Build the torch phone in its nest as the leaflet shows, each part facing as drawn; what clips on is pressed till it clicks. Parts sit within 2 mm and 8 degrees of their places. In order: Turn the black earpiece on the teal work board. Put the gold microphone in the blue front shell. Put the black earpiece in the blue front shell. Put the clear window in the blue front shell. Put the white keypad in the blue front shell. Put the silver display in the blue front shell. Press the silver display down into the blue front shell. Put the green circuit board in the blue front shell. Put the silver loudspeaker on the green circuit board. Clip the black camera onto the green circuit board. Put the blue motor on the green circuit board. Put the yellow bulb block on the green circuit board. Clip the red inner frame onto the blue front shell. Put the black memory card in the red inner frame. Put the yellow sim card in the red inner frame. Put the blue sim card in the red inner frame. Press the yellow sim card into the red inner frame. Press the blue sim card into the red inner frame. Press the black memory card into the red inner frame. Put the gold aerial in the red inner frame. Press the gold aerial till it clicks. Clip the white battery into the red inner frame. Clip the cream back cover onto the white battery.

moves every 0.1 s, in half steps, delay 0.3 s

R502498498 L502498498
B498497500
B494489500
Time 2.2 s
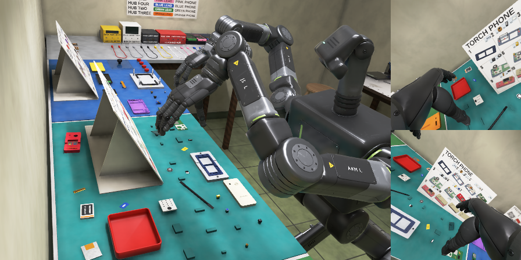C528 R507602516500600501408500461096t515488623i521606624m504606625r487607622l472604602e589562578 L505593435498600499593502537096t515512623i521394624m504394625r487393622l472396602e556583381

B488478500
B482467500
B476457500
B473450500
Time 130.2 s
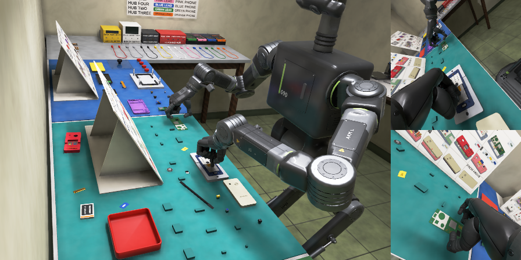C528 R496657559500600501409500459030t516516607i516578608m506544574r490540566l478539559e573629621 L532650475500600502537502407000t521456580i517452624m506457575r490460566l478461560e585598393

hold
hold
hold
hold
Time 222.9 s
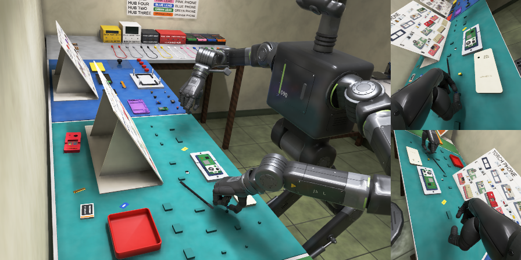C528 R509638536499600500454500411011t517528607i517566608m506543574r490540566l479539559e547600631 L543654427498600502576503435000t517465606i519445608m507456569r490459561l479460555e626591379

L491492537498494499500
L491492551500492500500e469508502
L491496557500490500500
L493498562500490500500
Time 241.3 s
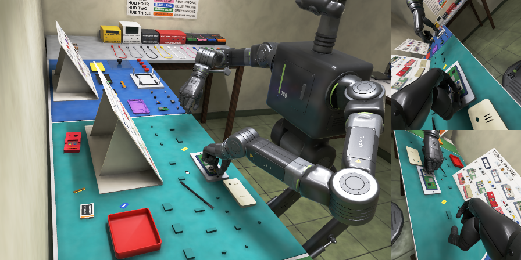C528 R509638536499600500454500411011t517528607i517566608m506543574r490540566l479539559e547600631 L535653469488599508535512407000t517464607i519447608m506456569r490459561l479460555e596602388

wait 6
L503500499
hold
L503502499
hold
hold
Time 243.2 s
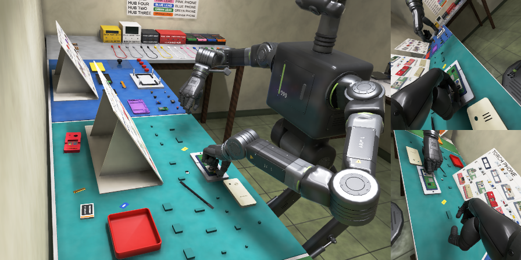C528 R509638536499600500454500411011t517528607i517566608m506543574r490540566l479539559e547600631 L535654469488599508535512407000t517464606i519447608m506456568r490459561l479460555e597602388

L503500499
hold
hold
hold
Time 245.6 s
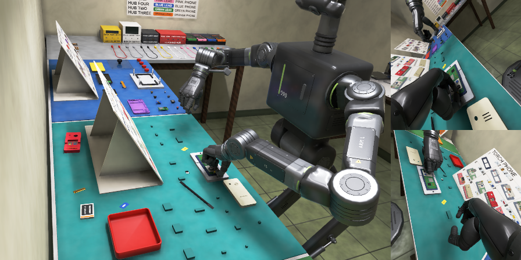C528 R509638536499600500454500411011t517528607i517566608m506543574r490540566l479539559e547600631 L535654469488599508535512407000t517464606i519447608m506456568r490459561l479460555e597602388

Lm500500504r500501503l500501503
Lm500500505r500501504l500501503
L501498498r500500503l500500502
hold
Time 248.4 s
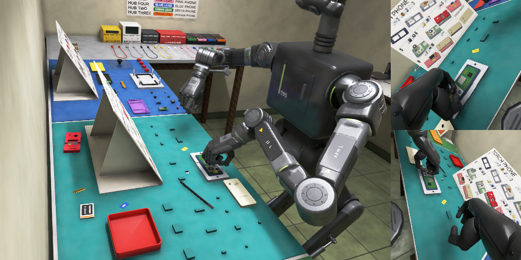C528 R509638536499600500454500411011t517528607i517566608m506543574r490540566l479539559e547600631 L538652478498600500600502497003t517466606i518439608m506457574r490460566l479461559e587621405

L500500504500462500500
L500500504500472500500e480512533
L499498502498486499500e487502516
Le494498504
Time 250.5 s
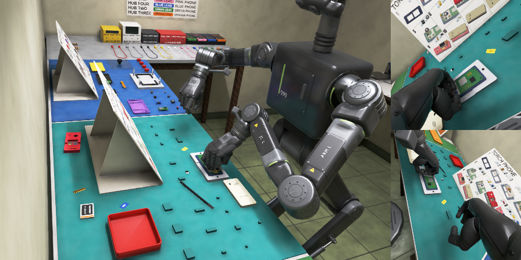C528 R509638536499600500454500411011t517528607i517566608m506543574r490540566l479539559e547600631 L537654481498600499595502532003t517466606i518439608m506457574r490460566l479461559e582628417

hold
L499500497
L499498497
L497498497
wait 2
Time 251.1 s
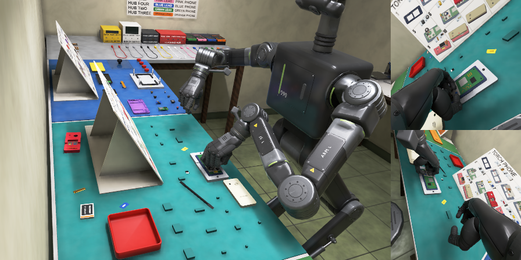C528 R509638536499600500454500411011t517528607i517566608m506543574r490540566l479539559e547600631 L537654481498600499595502532003t517466606i518439608m506457574r490460566l479461559e582628416

L499498497
hold
L499500497
hold
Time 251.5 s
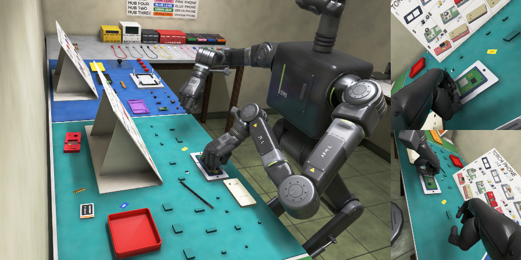C528 R509638536499600500454500411011t517528607i517566608m506543574r490540566l479539559e547600631 L536654481498600499595502532003t517466606i518439608m506457574r490460566l479461559e582628416

hold
hold
hold
hold
hold
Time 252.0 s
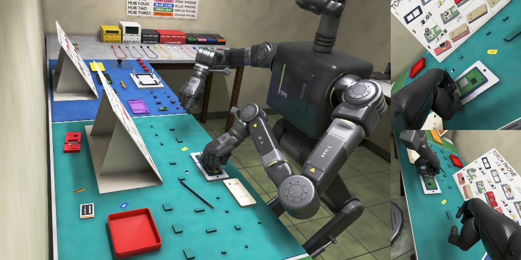C528 R509638536499600500454500411011t517528607i517566608m506543574r490540566l479539559e547600631 L536654480498600499595502532003t517466606i518439608m506457574r490460566l479461559e582628416

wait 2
Lt501501501
hold
L501498498
L501496498
L500494500
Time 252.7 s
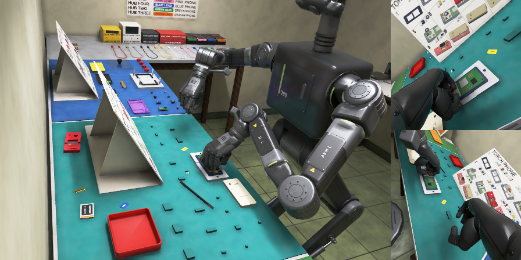C528 R509638536499600500454500411011t517528607i517566608m506543574r490540566l479539559e547600631 L536654480498600499595502532003t517466606i518439608m506457574r490460566l479461559e582628416

L500494500
L499496497
L493498495
L488500493
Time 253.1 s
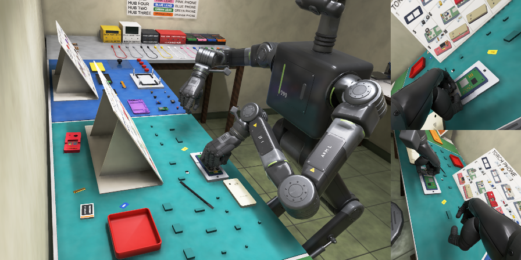C528 R509638536499600500454500411011t517528607i517566608m506543574r490540566l479539559e547600631 L536654480498600499595502532004t518467607i518439608m506457574r490460566l479461559e582628416

hold
hold
hold
hold
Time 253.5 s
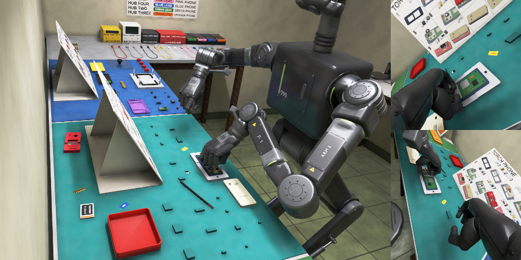C528 R509638536499600500454500411011t517528607i517566608m506543574r490540566l479539559e547600631 L535653480498600499595502532004t518467607i518439608m506457574r490460566l479461559e581627416

L501502498
L501504498
L501506498
L501504498
L501506498t499500500
hold
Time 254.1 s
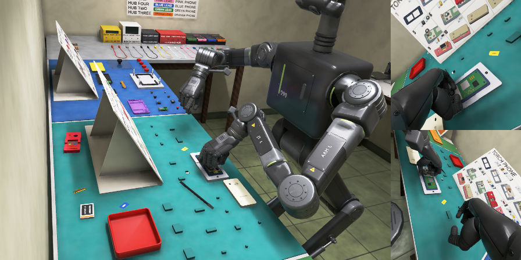C528 R509638536499600500454500411011t517528607i517566608m506543574r490540566l479539559e547600631 L534654480498600499595502532004t518467607i518439608m506457574r490460566l479461559e582627416

hold
hold
hold
hold
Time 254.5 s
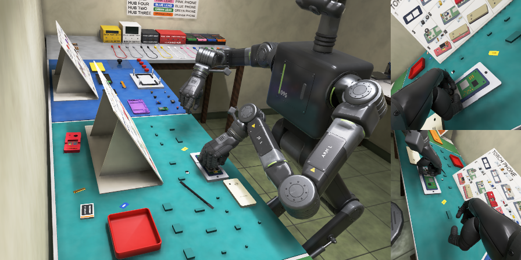C528 R509638536499600500454500411011t517528607i517566608m506543574r490540566l479539559e547600631 L534654480498600499595502532003t518466606i518439608m506457574r490460566l479461559e582628416

hold
hold
Lt500501502
Li499500500
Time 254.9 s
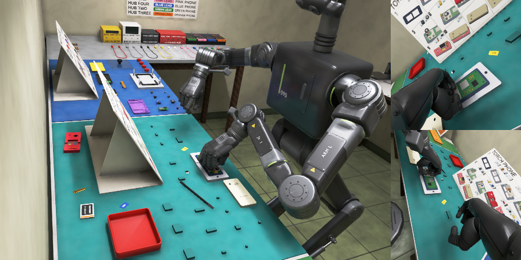C528 R509638536499600500454500411011t517528607i517566608m506543574r490540566l479539559e547600631 L534654480498600499595502532003t517466606i518439608m506457574r490460566l479461559e582628416

hold
hold
L501496498t500502502
L501492498
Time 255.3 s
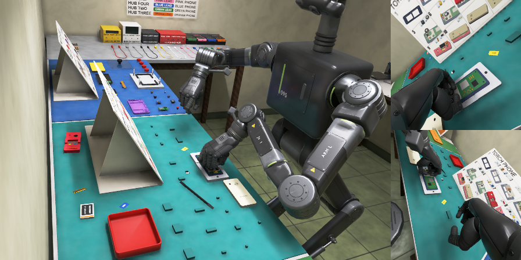C528 R509638536499600500454500411011t517528607i517566608m506543574r490540566l479539559e547600631 L534654480498600499595502532003t517466606i518439608m506457574r490460566l479461559e582628416

L501482498
L501474498t500500499
L501468498t500499499
L501468494500502500500
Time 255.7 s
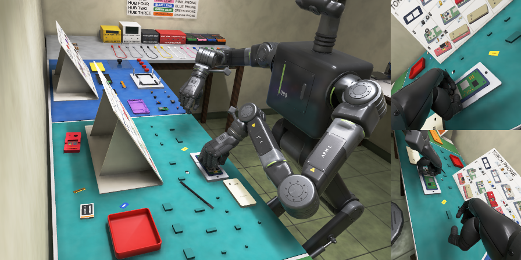C528 R509638536499600500454500411011t517528607i517566608m506543574r490540566l479539559e547600631 L534654480498600499595502532004t517467607i518439608m506457574r490460566l479461559e582628416

L507462473502512501500
L518456449502524501500
L523454431500532500500
L522456429500534500500e557448413
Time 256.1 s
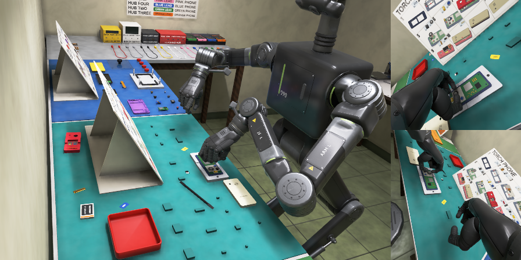C528 R509638536499600500454500411011t517528607i517566608m506543574r490540566l479539559e547600631 L534648480498600499595502532004t517467607i518439608m506457574r490460566l479461559e580626416

L518466427500534500500e572444413
L517476425501534498500
L518482423501534498500
L520484424500534500500
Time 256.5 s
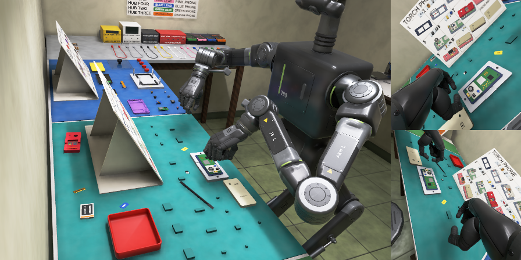C528 R509638536499600500454500411011t517528607i517566608m506543574r490540566l479539559e547600631 L538640467498600499599502513004t517467607i518439608m506457574r490460566l479461559e588619402

L520484424502534501500
L519482421502534501500
L519482421500532500500
L518484423500532500500
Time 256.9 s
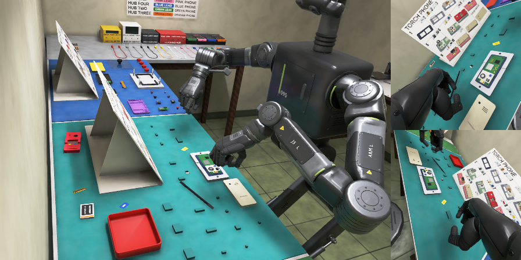C528 R509638536499600500454500411011t517528607i517566608m506543574r490540566l479539559e547600631 L541636453498600500600502492004t517467607i518439608m506457574r490460566l479461559e606608387

L518484423500534500500
L515484428500532500500
L510488452502520501500
hold
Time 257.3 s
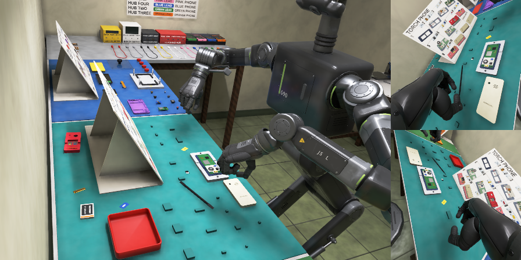C528 R509638536499600500454500411011t517528607i517566608m506543574r490540566l479539559e547600631 L545632435498600500594502466004t517467607i518439608m506457574r490460566l479461559e625596380

hold
L499500502
hold
hold
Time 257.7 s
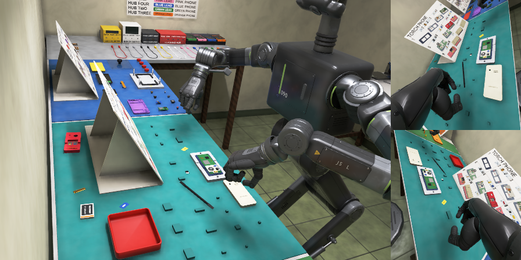C528 R509638536499600500454500411011t517528607i517566608m506543574r490540566l479539559e547600631 L547630425498600501588503453004t517467607i518439608m506457574r490460566l479461559e634589379

hold
L499500502
hold
hold
hold
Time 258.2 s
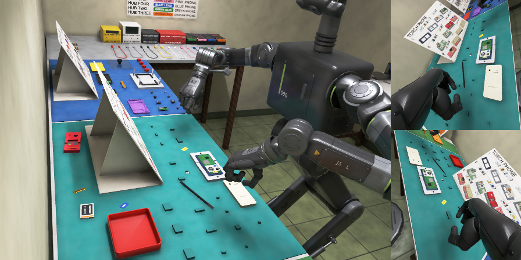C528 R509638536499600500454500411011t517528607i517566608m506543574r490540566l479539559e547600631 L547630425498600501588502453004t517467607i518439608m506457574r490460566l479461559e634589379

Rt500500501i500501502
Rt500494508i498508510
Rt501479517i497524517
Rt500469516i498532513
Rt500470509i500527505
Rt498479501
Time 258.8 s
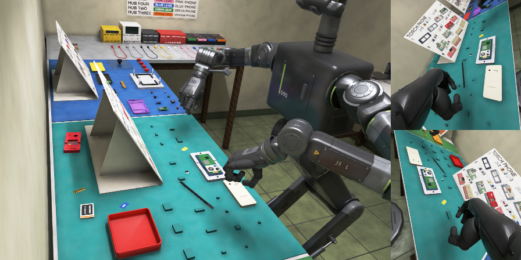C528 R509638536499600500454500411013t517527609i517568612m506543574r490540566l479539559e547600631 L547630425498600501588502453004t517467607i518439608m506457574r490460566l479461559e634590379

Rt498490499i501508499
Rt498494498
hold
hold
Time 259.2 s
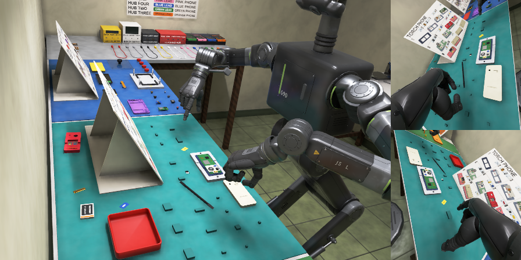C528 R509638536499600500454500411066t517491624i515602624m506543574r490540566l479539559e547600631 L547630425498600501588502453004t517467607i518439608m506457574r490460566l479461559e634590379

B503498500
B512491500
B525482500
B537473500
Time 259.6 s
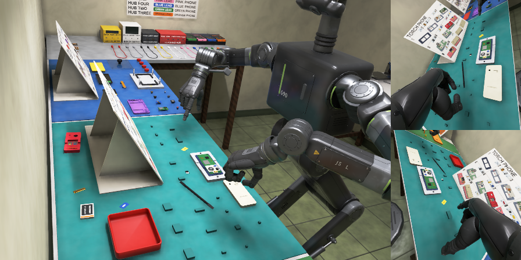C528 R509638536499600500454500411072t515488623i515606624m506543574r490540566l479539559e547600631 L547630425498600501588502453004t517467607i518439608m506457574r490460566l479461559e634590379

B544468500
B546467500
B542470500
B535475500
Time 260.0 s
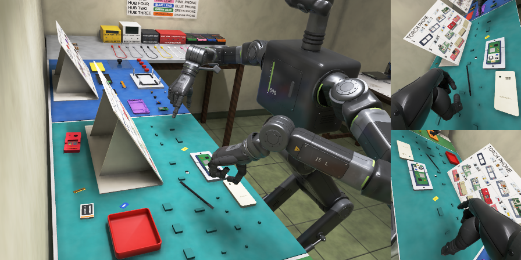C528 R495638539499600501454500411072t515487623i516606624m506543574r490540566l479539559e536600634 L533630428498600501588503453004t517467607i518439608m506457574r490460566l479461559e622590382

B523483500
B510492500
hold
hold
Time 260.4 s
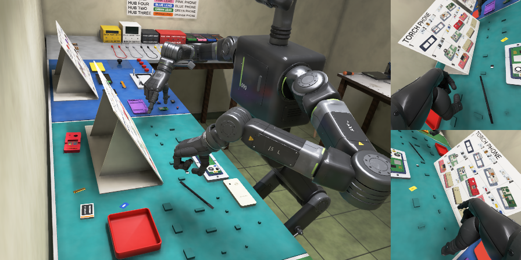C528 R475638544499600500454500411072t515487623i516606624m506543574r490540566l479539559e514600639 L513630433498600501588502453004t517467607i518439608m506457574r490460566l479461559e601590387

hold
hold
hold
hold
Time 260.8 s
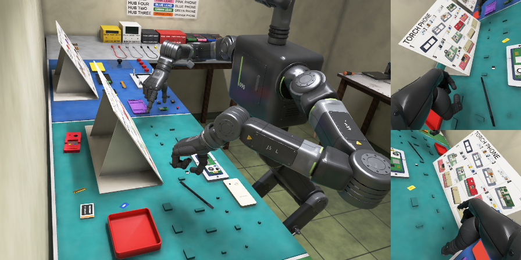C528 R474637544499600501455500411072t515487623i516606624m506543574r490540566l479539559e511600640 L512630433498600501588503453004t517467607i518439608m506457574r490460566l479461559e598589388

hold
hold
hold
hold
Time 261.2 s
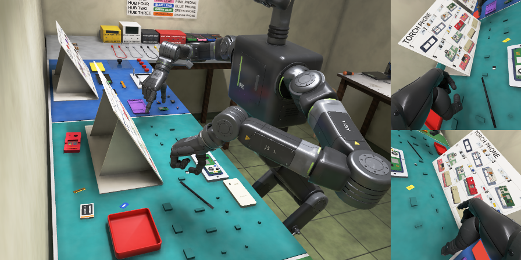C528 R473638544499600500454500411072t515487623i516606624m506543574r490540566l479539559e511600640 L511630434498600501588502453004t517467607i518439608m506457574r490460566l479461559e598590388

hold
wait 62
R472498525499512497500t500509502i500493502
R445498553497524497500t500512502i500487502e527476523
R429498570497532497500e537492520
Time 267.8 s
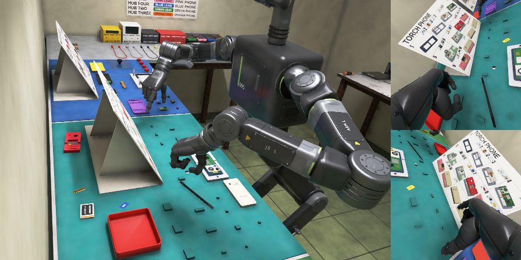C528 R473638544499600500454500411072t515487623i516606624m506543574r490540566l479539559e511600640 L511630434498600501588502453004t517467607i518439608m506457574r490460566l479461559e598590388

R431498570495532496500t499507500i499495500e533516510
R431496570496532494500t499505500i499497500e525520502
R430500566498530495500t500503500i500498500
R425498553497530497500t500504500i500495500m500500498r500500498l500501498
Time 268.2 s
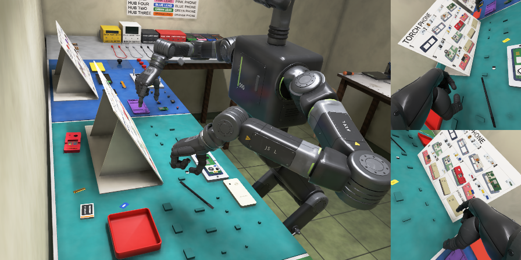C528 R463637554501600498441499419054t516499624i516593626m506543574r490540566l479539559e515597643 L511630434498600501588502453004t517467607i518439608m506457574r490460566l479461559e598590388

R423506537497528497500t500501500i500501500m500500501r500500501l500501500
R419506511495524496500t500506500i500497500m500500499r500500499l500500499
R415508496495522496500t500499500i500501500m500500501r500500501l500500501e447490477
R411510488494522498500t500499500i500499500e444534459
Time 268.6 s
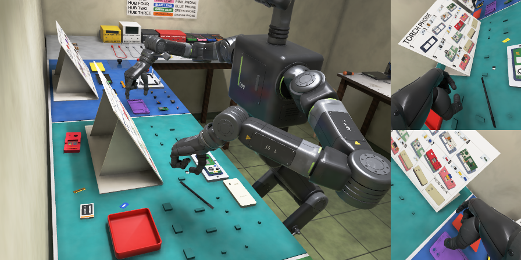C528 R448638567504600495425500434048t515503624i515590626m506543573r490540565l479539559e519600643 L511630434498600501588502453004t517467607i518439608m506457574r490460566l479461559e598589388

R410514481493520497500
R407516478493520497500
R407514478493520497500
R413518469487518494500
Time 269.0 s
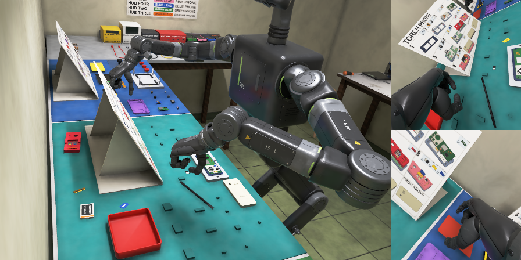C528 R431640567506599490416500446048t515504624i515590626m506543574r490540566l479539559e509599639 L511630434498600501588502453004t517467607i518439608m506457574r490460566l479461559e598589388

R422524458480512491500
R426526449476508490500
R427526447474506489500
R434526441472506488500
